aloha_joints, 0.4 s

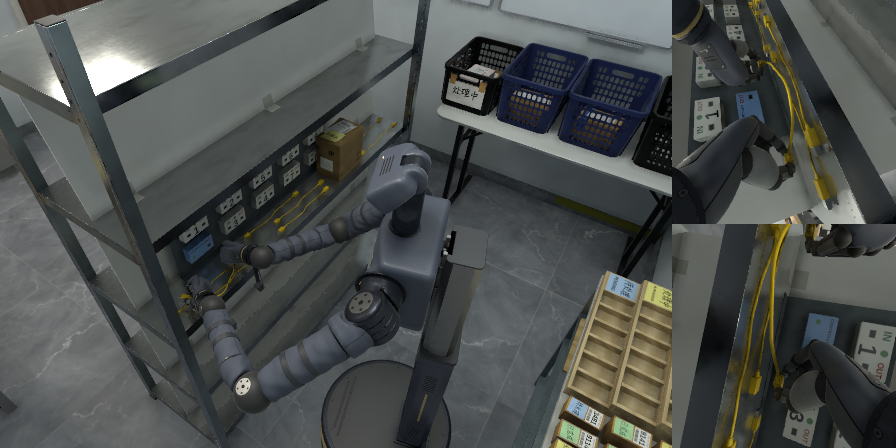R joints 40 8 -55 87 -23 -85 5, 632 -101 48, 36 -74 -57, 90 44 0, 3, tips 13 35 124, 16 60 126, 6 45 63, -10 41 57, -22 42 51. L joints 56 39 -73 87 44 -23 -44, 685 121 48, 81 8 -58, -10 100 1, 3, tips 15 -34 124, 16 -59 125, 7 -45 62, -10 -43 56, -22 -41 51. Torso joints 755. Base. Camera -26 844 1266, 21 -68 -70, -95 -30 1
[0.984, 0.676, -1.272, 1.520, 0.771, -0.402, -0.776, 0.03, 0.015, -0.034, 0.124, 0.016, -0.059, 0.125, 0.007, -0.045, 0.062, -0.010, -0.043, 0.056, -0.022, -0.041, 0.051, 0.696, 0.147, -0.965, 1.518, -0.406, -1.484, 0.086, 0.03, 0.013, 0.035, 0.124, 0.016, 0.060, 0.126, 0.006, 0.045, 0.063, -0.010, 0.041, 0.057, -0.022, 0.042, 0.051, 0.755, 0.000, 0.000, 0.000]

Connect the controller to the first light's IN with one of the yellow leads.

[0.994, 0.677, -1.285, 1.517, 0.791, -0.394, -0.789, 0.00, 0.017, -0.048, 0.120, 0.018, -0.045, 0.121, 0.007, -0.045, 0.062, -0.010, -0.043, 0.056, -0.022, -0.041, 0.051, 0.697, 0.149, -0.964, 1.521, -0.401, -1.479, 0.081, 0.00, 0.014, 0.041, 0.122, 0.017, 0.053, 0.124, 0.006, 0.045, 0.064, -0.011, 0.042, 0.056, -0.021, 0.041, 0.052, 0.755, 0.000, 0.000, 0.000]
